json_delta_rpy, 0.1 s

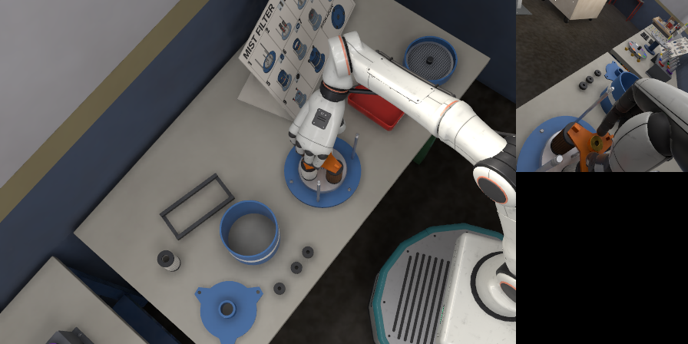R 575 -172 998, 2 1 -100, 20 98 1, 16, tips 21 40 177, 21 93 178, 9 62 104, -14 58 91, -31 56 84. Camera 474 298 2308, 18 -27 -95, -95 -29 -9

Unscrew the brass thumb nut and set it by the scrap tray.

{"arm": {"ring": {"ring_x": 0.0, "ring_y": -1.1, "ring_z": 1.7}}}
